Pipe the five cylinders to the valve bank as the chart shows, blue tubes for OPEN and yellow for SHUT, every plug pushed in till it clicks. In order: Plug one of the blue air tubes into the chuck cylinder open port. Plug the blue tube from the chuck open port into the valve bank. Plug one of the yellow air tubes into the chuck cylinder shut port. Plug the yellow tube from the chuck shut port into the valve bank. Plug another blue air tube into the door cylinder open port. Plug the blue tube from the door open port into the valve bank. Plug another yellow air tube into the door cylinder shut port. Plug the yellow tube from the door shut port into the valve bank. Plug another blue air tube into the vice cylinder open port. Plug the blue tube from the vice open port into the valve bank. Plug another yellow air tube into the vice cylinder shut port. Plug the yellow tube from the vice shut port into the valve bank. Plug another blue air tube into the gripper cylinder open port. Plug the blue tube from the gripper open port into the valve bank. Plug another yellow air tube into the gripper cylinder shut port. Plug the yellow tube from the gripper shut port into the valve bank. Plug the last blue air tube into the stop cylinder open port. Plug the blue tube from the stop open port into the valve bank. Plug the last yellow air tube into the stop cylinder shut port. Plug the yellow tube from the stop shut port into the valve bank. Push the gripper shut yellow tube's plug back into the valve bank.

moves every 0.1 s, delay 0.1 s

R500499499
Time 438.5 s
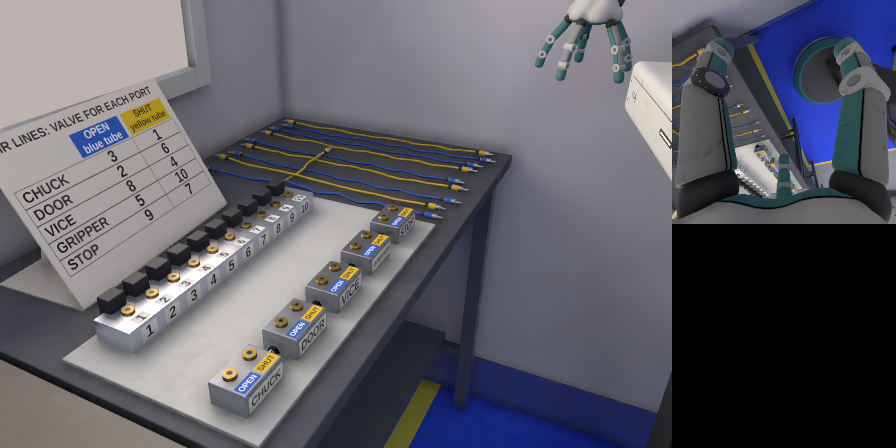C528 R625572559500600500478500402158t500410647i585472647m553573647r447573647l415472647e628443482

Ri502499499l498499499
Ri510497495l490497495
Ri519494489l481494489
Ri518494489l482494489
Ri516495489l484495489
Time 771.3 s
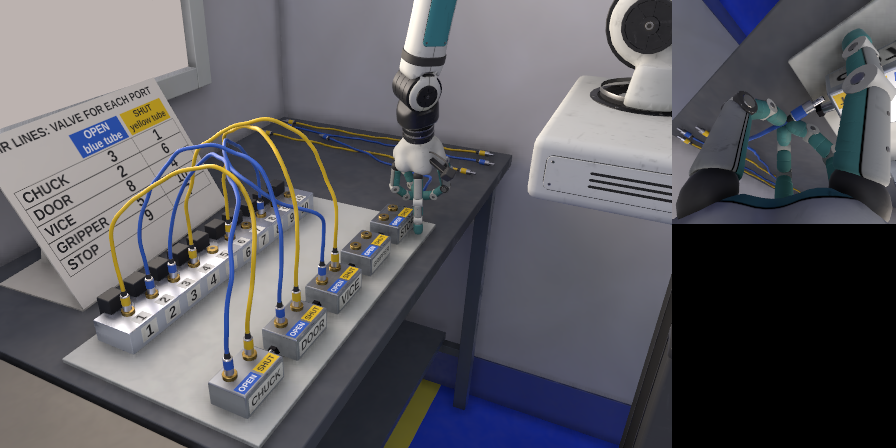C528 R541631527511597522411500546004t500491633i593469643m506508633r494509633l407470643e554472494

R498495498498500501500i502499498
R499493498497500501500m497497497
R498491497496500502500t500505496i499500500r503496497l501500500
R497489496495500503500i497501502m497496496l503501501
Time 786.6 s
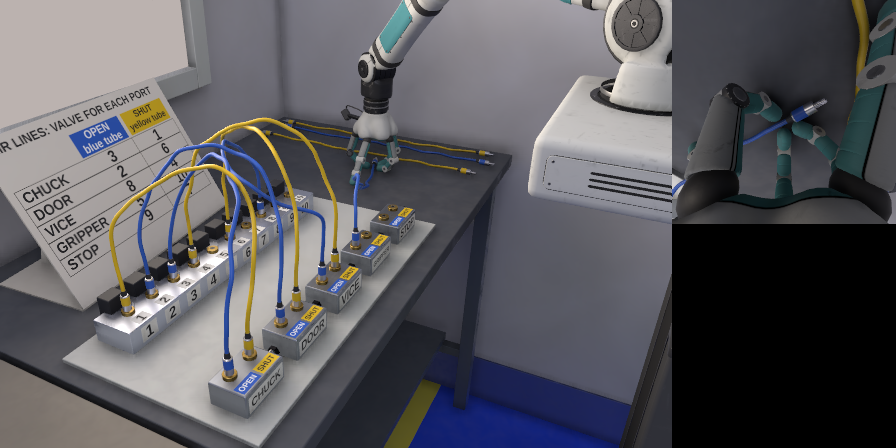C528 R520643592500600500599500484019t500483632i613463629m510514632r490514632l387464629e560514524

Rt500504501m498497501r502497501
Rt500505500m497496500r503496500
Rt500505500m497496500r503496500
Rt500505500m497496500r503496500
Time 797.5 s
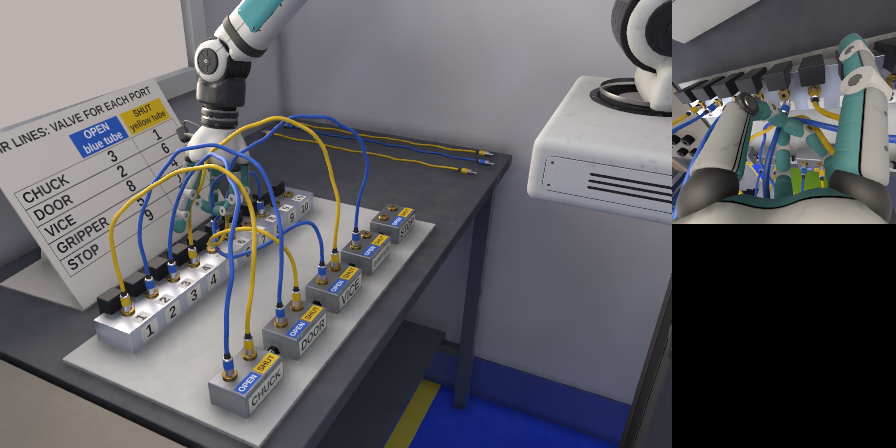C528 R445614477488597481599510488000t500493633i589471645m504504630r493508633l411471645e529487469

R498505496
R501504497
R502504498
R503505499
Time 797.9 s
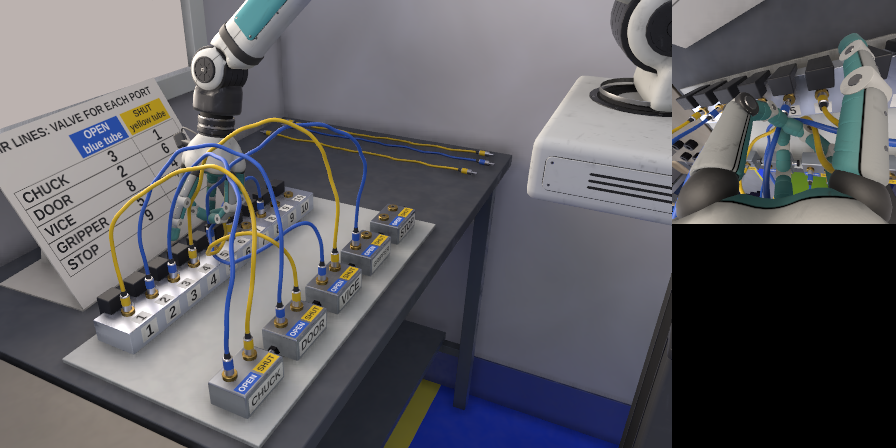C528 R444617475487597481598511486000t500493633i589471645m504504630r493508633l411471645e528489468

R502505499m492491490
R502505500
R502506501
R502506501
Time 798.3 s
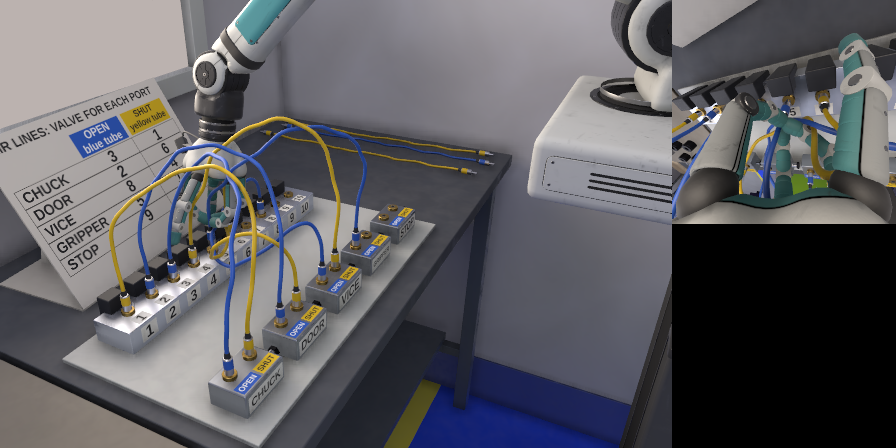C528 R444618475487597481598511486000t500493633i589471645m504504631r493508633l411471645e527490468

hold
hold
hold
R502505500
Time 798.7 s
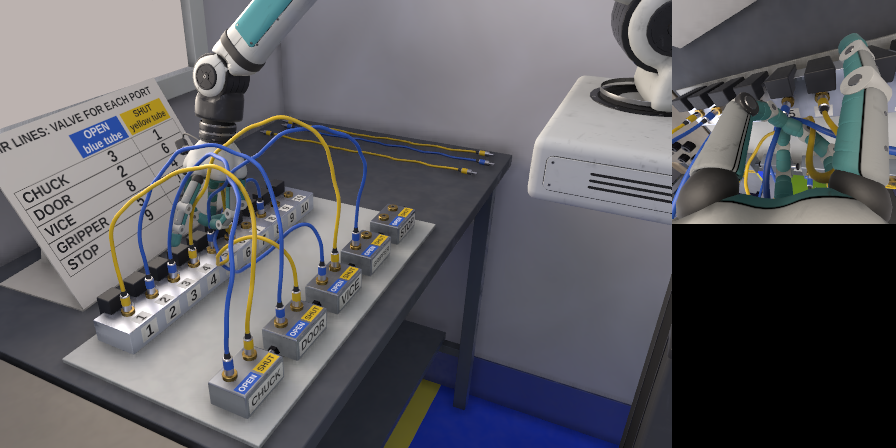C528 R444619475487597481598511486000t500493633i589471645m504504631r493508633l411471645e527491468

R502508500
R503510500
R503511499
R503512499
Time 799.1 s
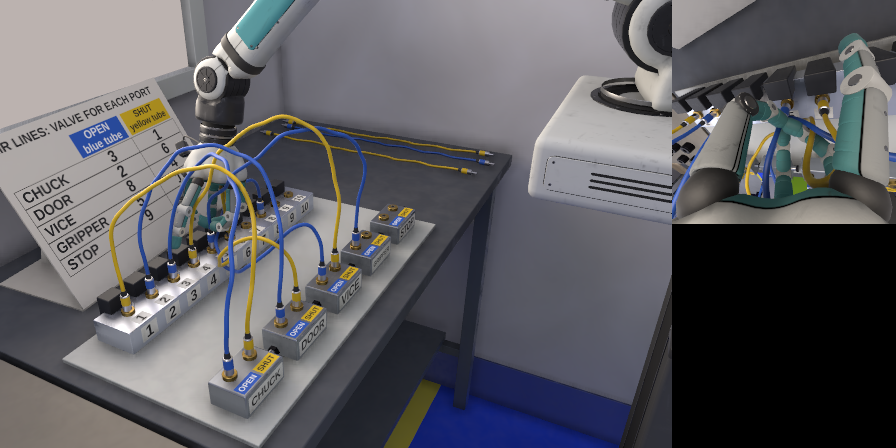C528 R444620475486597482598511486000t500493632i589471645m503504631r493508632l411471645e526491468

R503513500
hold
hold
R503505500
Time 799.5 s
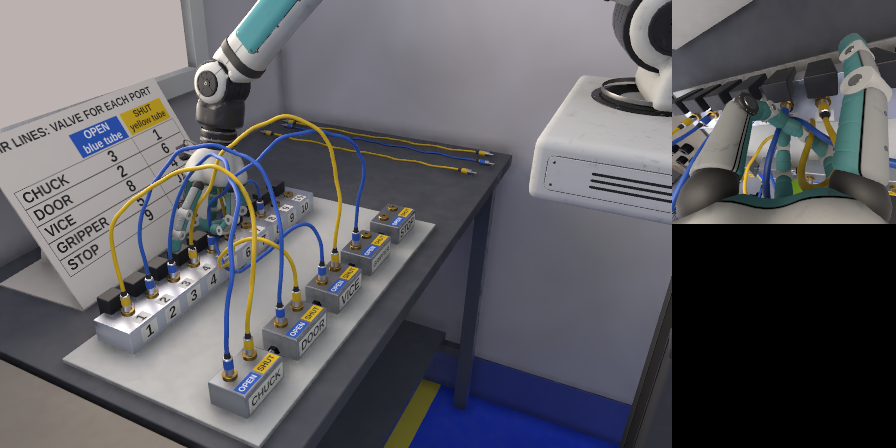C528 R444622475486597481598511486000t500493632i589471645m503504630r493508632l411471645e526493468

R503501500
R503499500
R502497500
R502497500
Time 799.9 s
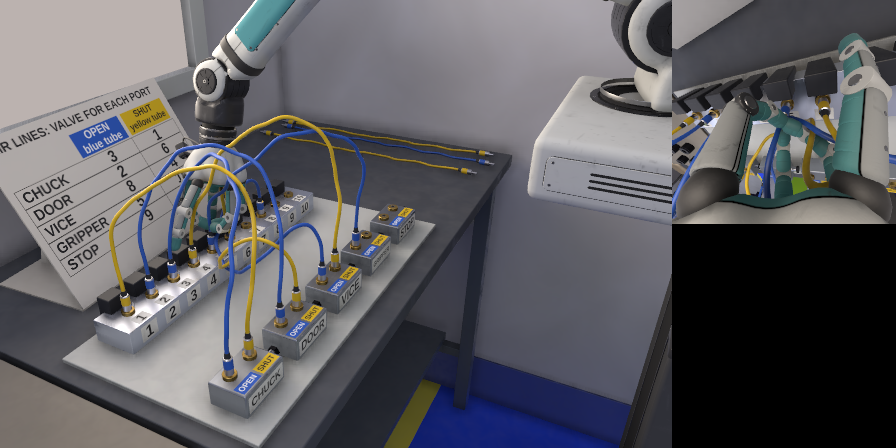C528 R444621475487597482598511486000t500493632i589471645m503504631r493508632l411471645e526492468

hold
hold
R502498500
R502497500t500509491i506498497m496496494r507491492l494498497
R502496501t500498497i513495492m503505499r501500497l485496491
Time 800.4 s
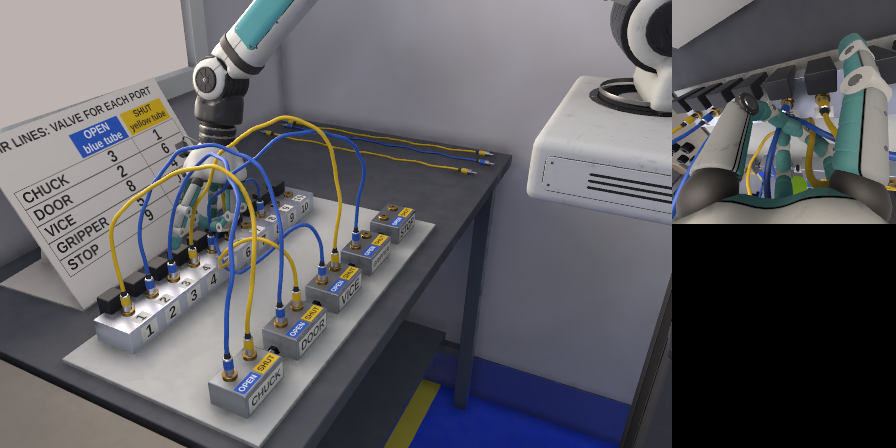C528 R444620475487597482598511486000t500493632i590471645m503504631r493508632l411471645e526491468

R501493501t500489501i522493485m507511502r497506500l483495490
R501486503501497496500t500489501m508512503r496508501l478493484
R502477505503494489500t500491501i511496491m507511504r496507501l479493483
R504470510507490481500t500497500m505507502r498503501l482494484
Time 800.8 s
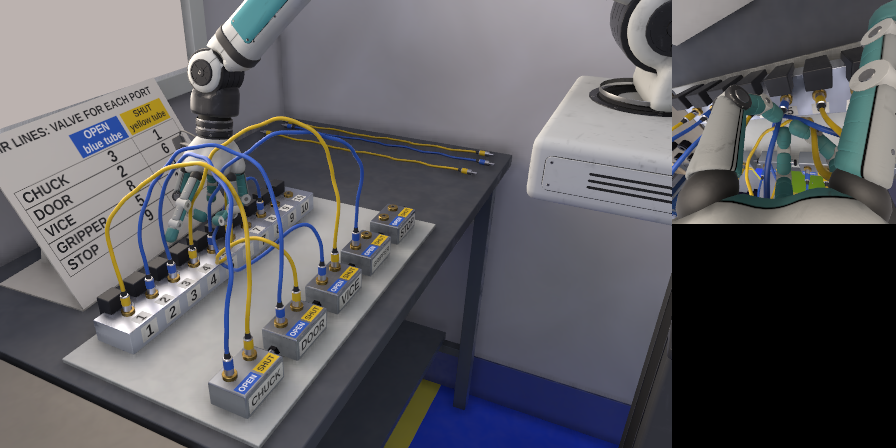C528 R444616476493598483599506489017t500483633i611464631m509513632r490514632l395466636e527490468

R506463515511486476500m504505501l489496488
R509454518517482480500l498499498
R511447519522479488500m502501501l502501502
R511441517521480498500m500498500l502501503
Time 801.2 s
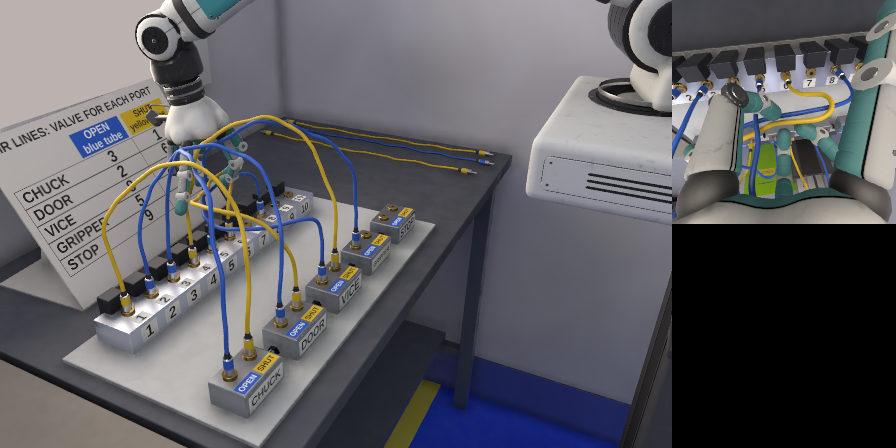C528 R447599483522597506597477510025t500481633i613463629m513519633r489516633l384462626e524494464

R510439514516483506500m498496500l503501503
R510441513509488510500m497496499
R511446514504494511500
R517459523500497509500l499500499
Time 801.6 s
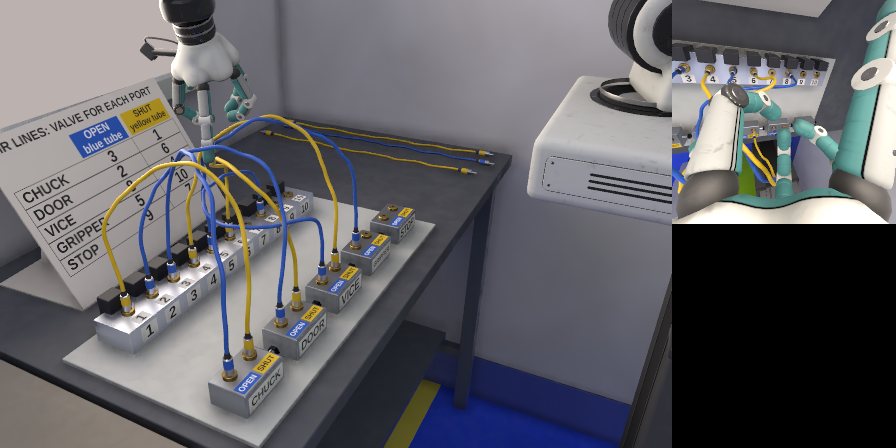C528 R451573490509595529595483526022t500481633i613463629m512516633r489516633l388464630e536474458

R524473533496498506500
R530486544494499503500
R534494550493500501500
R536497552492500500500
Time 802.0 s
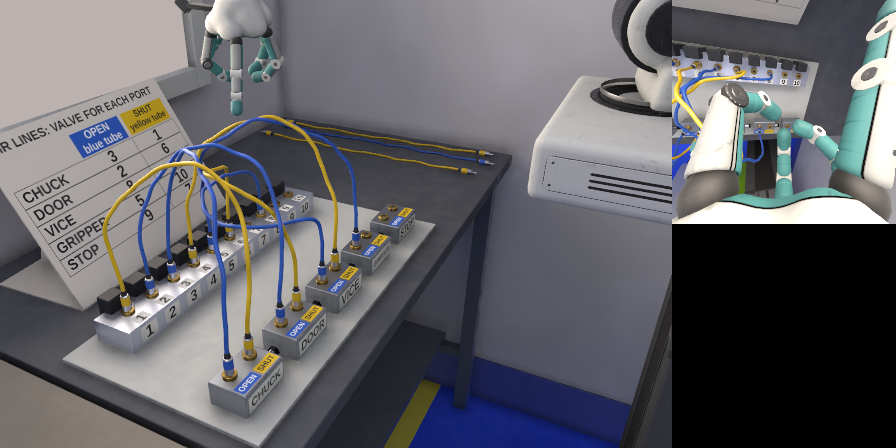C528 R461563506500597523595493529022t500481633i613463629m511515633r489515633l389464631e550461463

R537497552492500500500
R537498551492500500500
R535498548493500500500
R522498531496501500500
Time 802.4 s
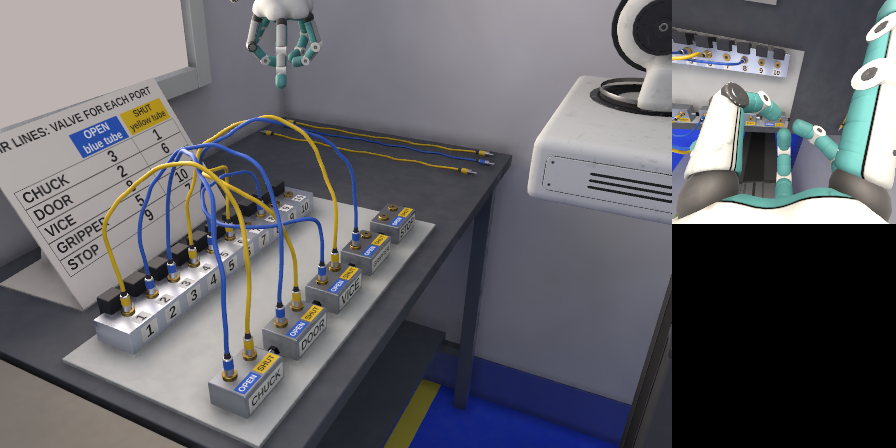C528 R477563528500599511595497530022t500481633i613463629m511515633r489515633l389464631e557459474

R509499512
hold
hold
hold
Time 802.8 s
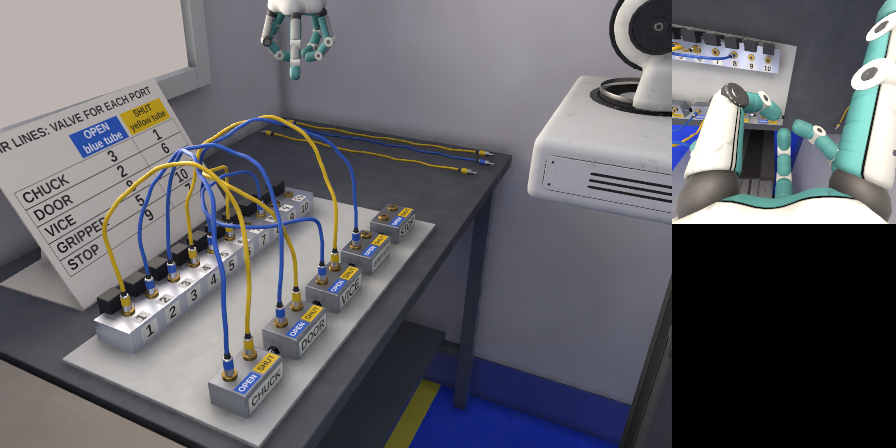C528 R481562534500600509595497530022t500481633i613463629m511515633r489515633l389464631e559459478

hold
R514508508499482500500
R528517515499465500500
R533520518499460500500
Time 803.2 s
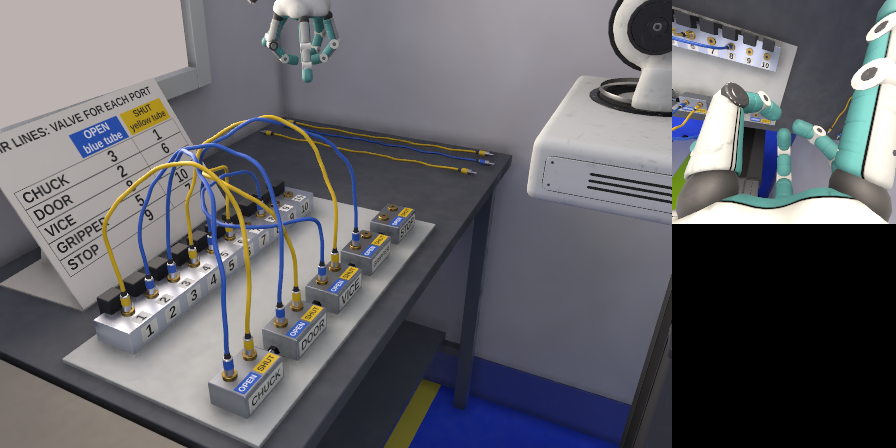C528 R484565536499600508588497547022t500481633i613463629m511515633r489515633l389464631e560459478

R532519518499459500500
R532520518499459500500
R532520517500459500500
R532520517500459499500
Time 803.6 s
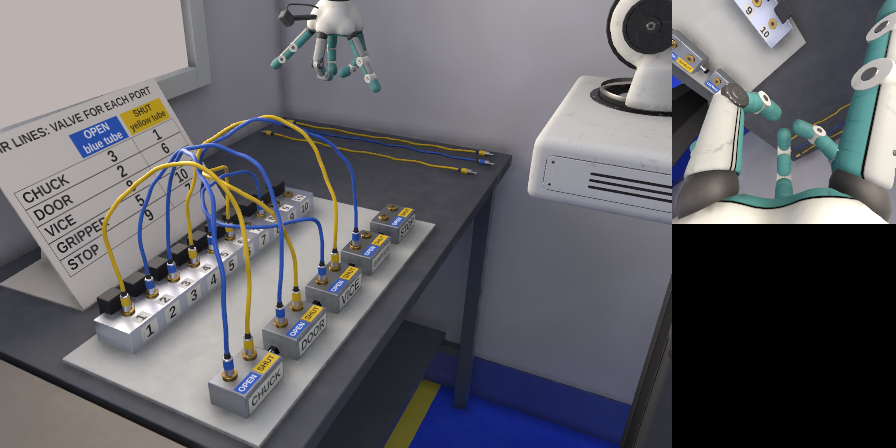C528 R498574544495600504544498590022t500481633i613463629m511515633r489515633l389464631e565458483

R531519517500459499500
R531520517500459499500
R531520517500459499500
R531520517500459499500
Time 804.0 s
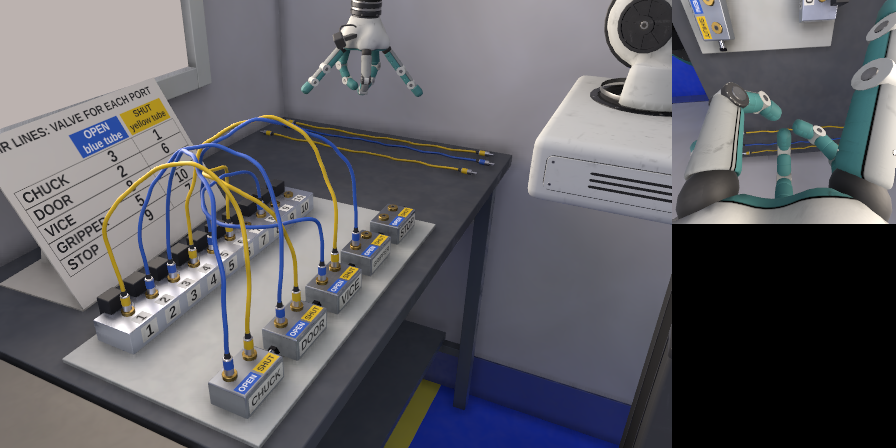C528 R511584552494600501482498598022t500481633i613463629m511515633r489515633l389464631e568460489

R532520517500459499500
R532520518501458499500
R533521518501457499500
R533521518501456499500
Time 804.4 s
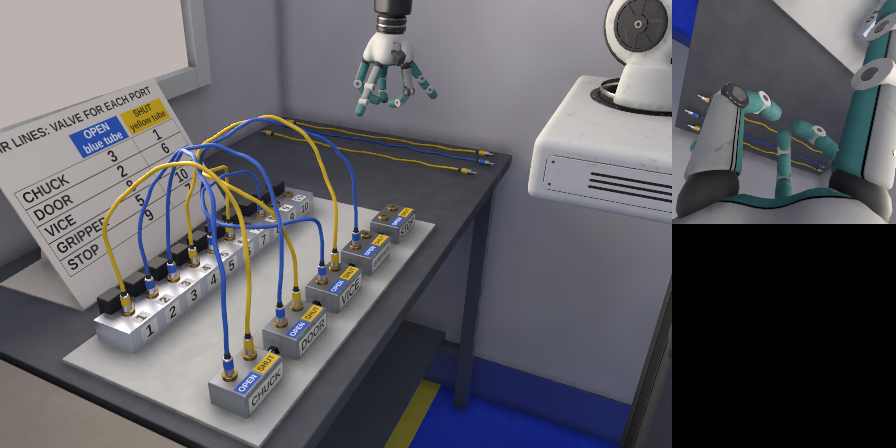C528 R525593560496600498427499568022t500481633i613463629m511515633r489515633l389464631e571463496

R533521518501455499500
R534521518501455499500
R534522518502456500500
R534522518502456500500
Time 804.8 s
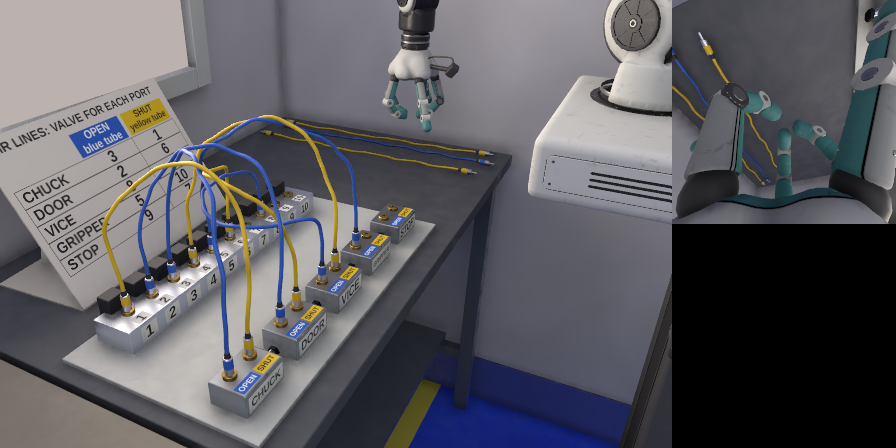C528 R540603568499600497400499506022t500481633i613463629m511515633r489515633l389464631e574468505

R534521518502455500500
R533521518502455500500
R533522517502456500500
R532524517502462500500
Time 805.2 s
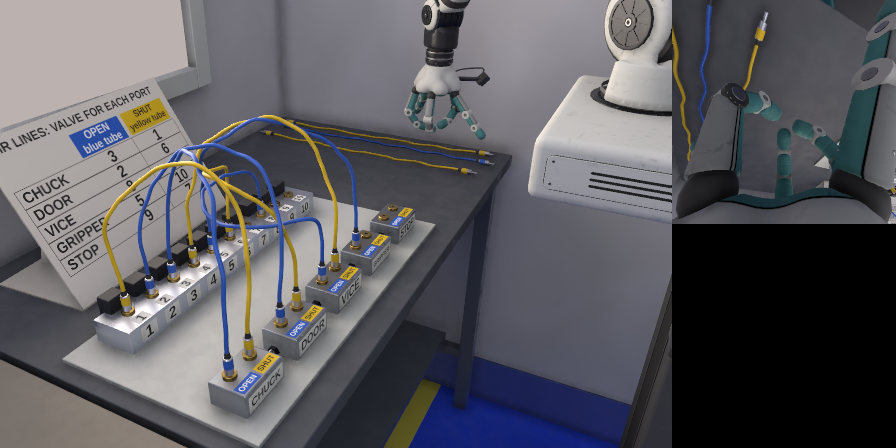C528 R555613577500600499419499442022t500481633i613463629m511515633r489515633l389464631e579474513

R530527516501470500500
R527531514501481500500
R523532512501492500500
R514520507501498500500
